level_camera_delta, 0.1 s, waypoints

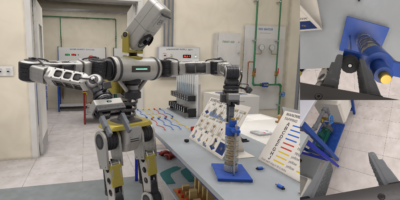R -101 219 862, 46 69 -55, -77 0 -64, 65. L 359 242 1170, 0 100 0, -4 0 -100, 27. Base. Camera 476, 0 13 99, 100 -1 0

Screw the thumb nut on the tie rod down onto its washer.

R500500500 L500499500500577500486 B500500500
